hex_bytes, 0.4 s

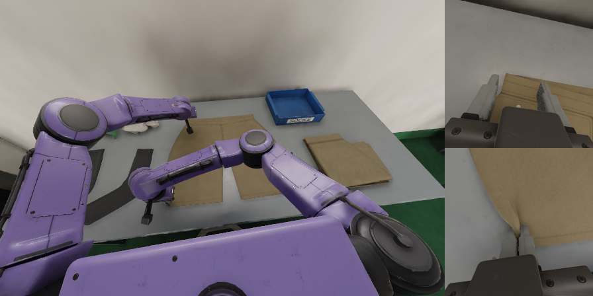R -223 625 147, 0 100 0, 99 0 12, 7. L -179 571 570, -7 79 61, 99 0 12, 60. Base. Head -9 57. Camera 1439, 0 84 54, 100 0 0

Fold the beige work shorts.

800800800800800800F2E80380A8048008008005C9800800800800800
